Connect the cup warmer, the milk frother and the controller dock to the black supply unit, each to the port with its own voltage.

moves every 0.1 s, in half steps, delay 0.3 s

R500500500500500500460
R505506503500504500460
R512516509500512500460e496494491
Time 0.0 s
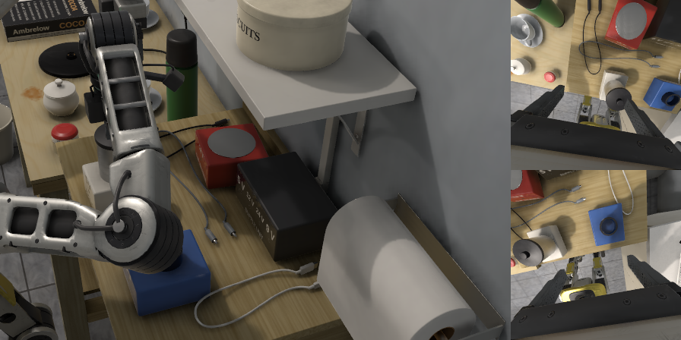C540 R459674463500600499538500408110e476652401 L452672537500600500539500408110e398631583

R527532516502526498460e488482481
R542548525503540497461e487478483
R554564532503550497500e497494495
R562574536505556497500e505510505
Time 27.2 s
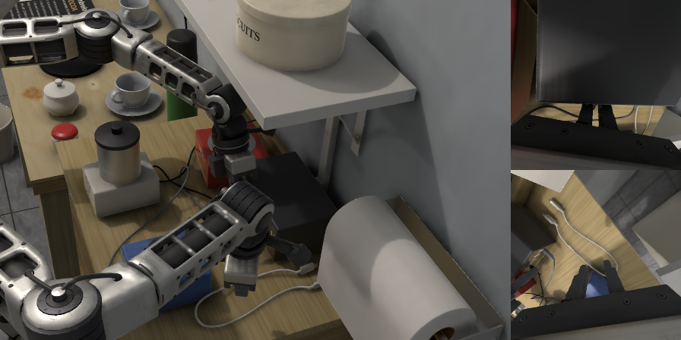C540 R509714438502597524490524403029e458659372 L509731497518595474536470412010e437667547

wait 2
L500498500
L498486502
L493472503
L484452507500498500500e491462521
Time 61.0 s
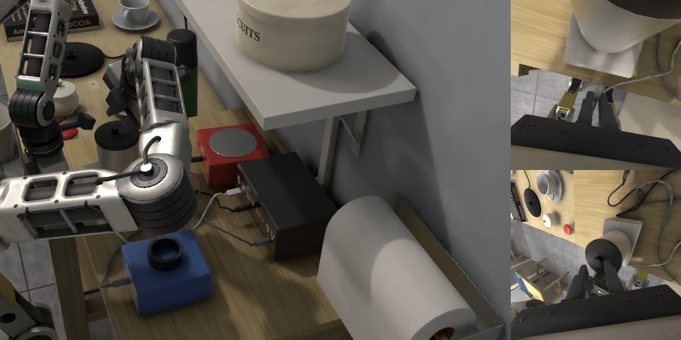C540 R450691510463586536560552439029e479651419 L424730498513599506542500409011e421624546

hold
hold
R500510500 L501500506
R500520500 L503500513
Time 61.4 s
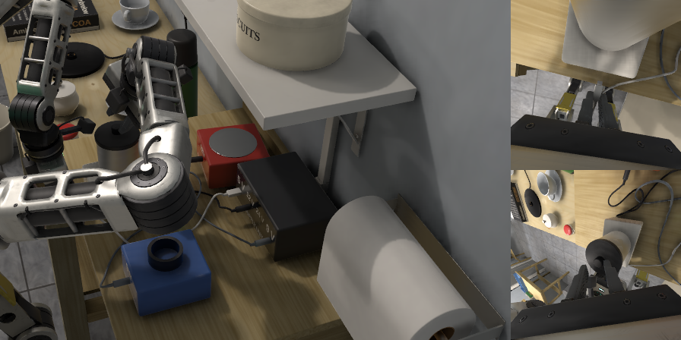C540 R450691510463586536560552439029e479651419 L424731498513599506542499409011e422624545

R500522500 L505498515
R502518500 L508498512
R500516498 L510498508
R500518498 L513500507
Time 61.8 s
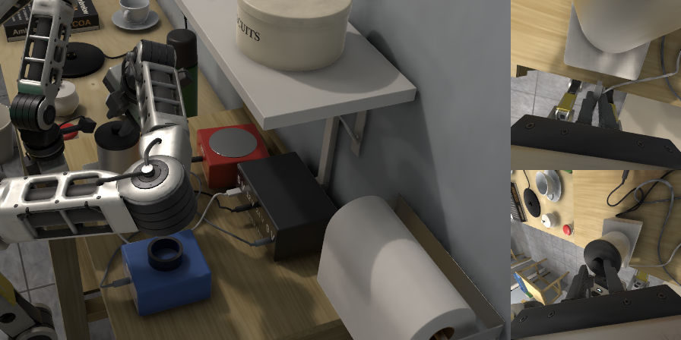C540 R450693510463586536560552439029e480652419 L424731500513599506542499409011e422624546

L515502507
L515502507
L515500507
L517500508502498500500
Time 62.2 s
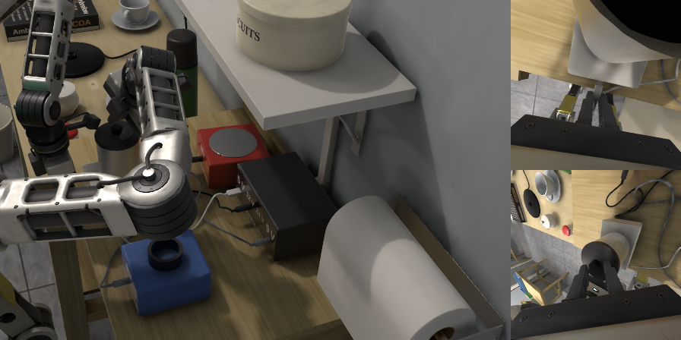C540 R450694510463585537560552440028e480653418 L426731502514599506542499409011e421624549

L521500509
L522500511
L518500510
hold
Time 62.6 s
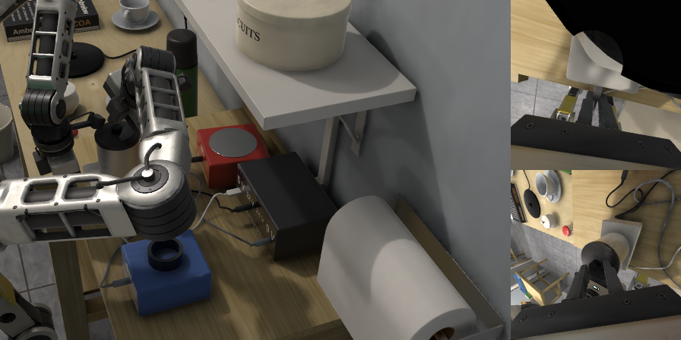C540 R450694510464585538561552440028e480653418 L428731502512599505542499409011e421625550

hold
L511500506
L507500504
L502500502
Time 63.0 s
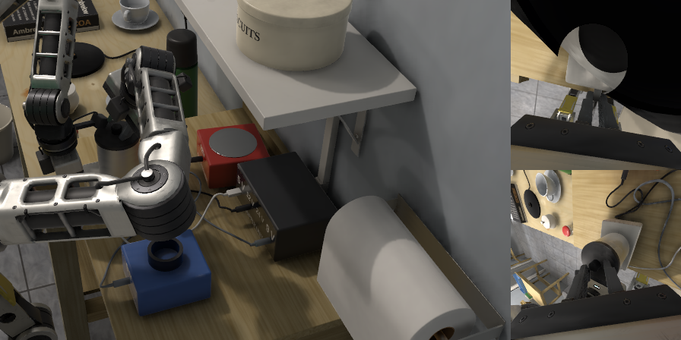C540 R450694510464585538561552440028e480653418 L428731503511599505542500409011e421626551

R500518500 L496500499
hold
hold
R500506498 L496498499500500502518
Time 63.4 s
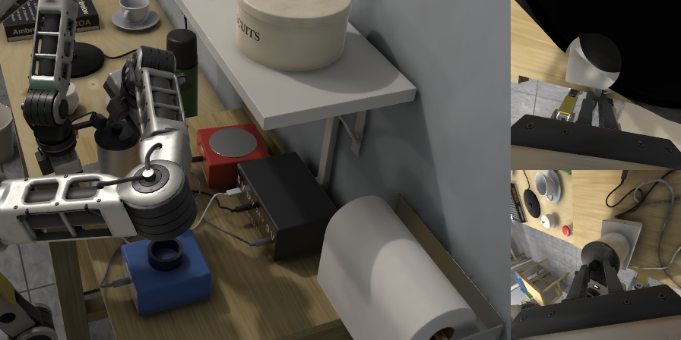C540 R450694510463585537560552440028e480653418 L429731503513599506543500409011e421625550

R503494495498502500500
R509480475496508499500e491478476
R516466452493514496500e485470454 L498498500
R524474427489520494500e480476430 L497488497
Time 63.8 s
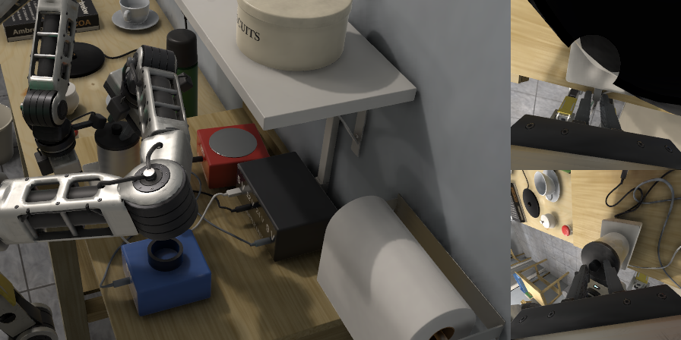C540 R450694510463585537560552440028e480653419 L428731503513599506543500410017e421625550

R530486410487526493500 L495474497
R534494399485530493500 L490454498
R536496397483532492500 L489438506498500500500e454468533
R534496399484532490500 L490432528494500499500e435472566
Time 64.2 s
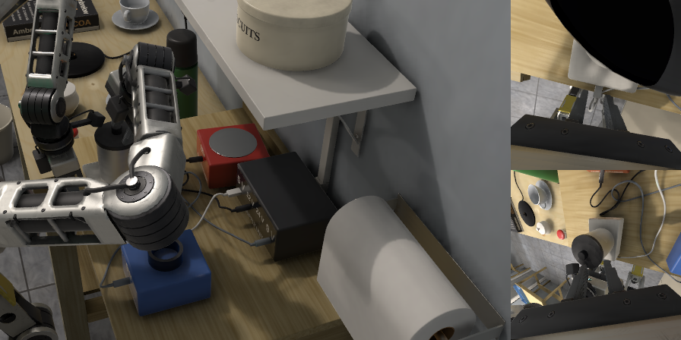C540 R454689498470589535554546429029e477648410 L427729502512599506543500410029e420625550

R534496399484530490500 L495436554492498500500e419490599
R533496405483528492500 L495450579489496502500e404514621
R529496414485526495500 L498464596487496501500e389536625
R520496437489518496500 L499476602488496499500
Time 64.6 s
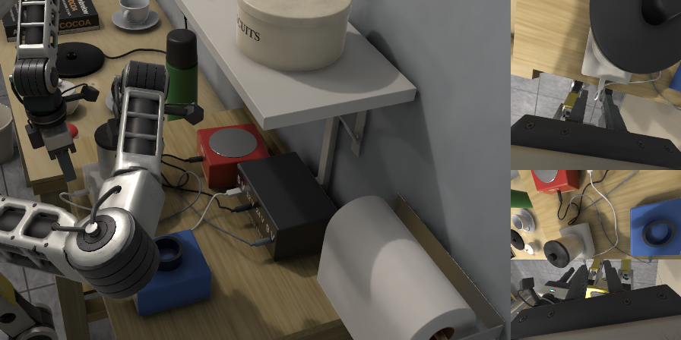C540 R461688476484594531538535414029e470648390 L425716506513599503543497410029e411619559

R513496460493512496500 L498486604490496500500
R506498481 L498490604489496502500
L499490602487496501500
L498486604489496502500e396594545
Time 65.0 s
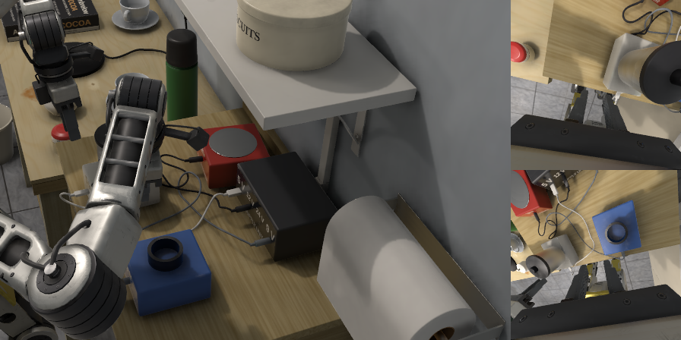C540 R466687460492597525524526407029e461651378 L425709526513599494545489412029e387626585

L498482604490494500500
L497478598489494502500
L498476587491496502500
L501480564496498501500
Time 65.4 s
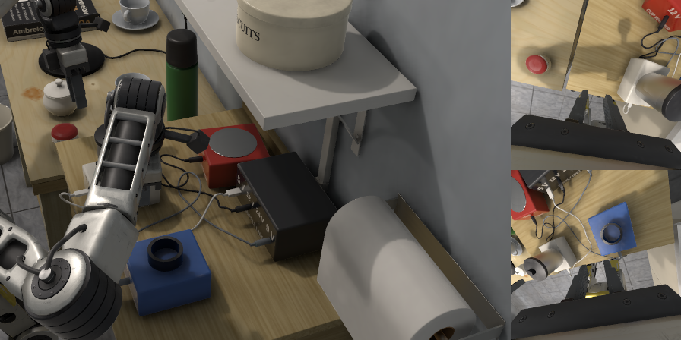C540 R467687459493597524523525406029e460652376 L424705548513598485548480414029e363645599

L500486537498498502500
L500492518
hold
hold
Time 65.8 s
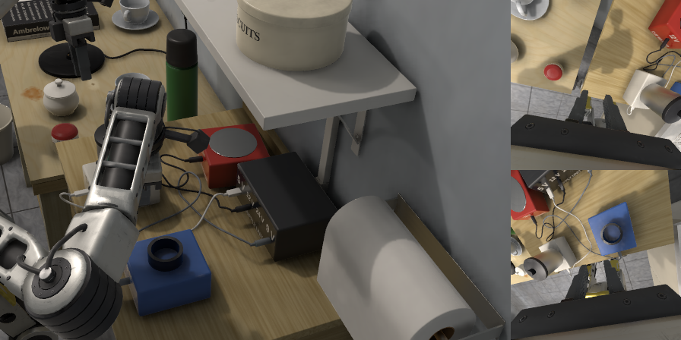C540 R467687459493597524523525406029e460651377 L423701563513597478550475417029e350657600

hold
hold
hold
hold
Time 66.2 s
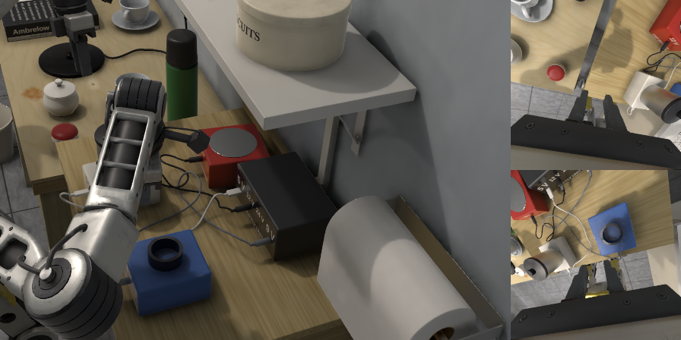C540 R467687459493597524523525406029e461651377 L423700565513597478550475417029e350658600

hold
hold
hold
hold
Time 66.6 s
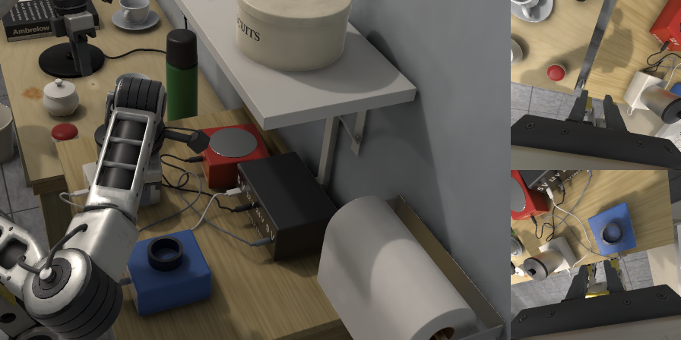C540 R467687459493597524523525406029e461651377 L423700565513597479550475417029e350658600

hold
hold
hold
hold
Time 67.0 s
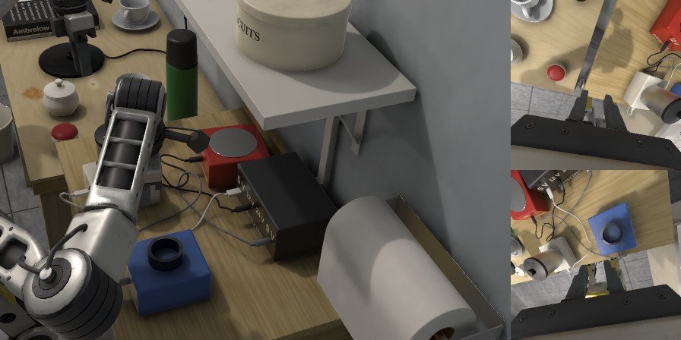C540 R467687459493597524523525406029e461651377 L423700565513597479550475417029e350658600

done
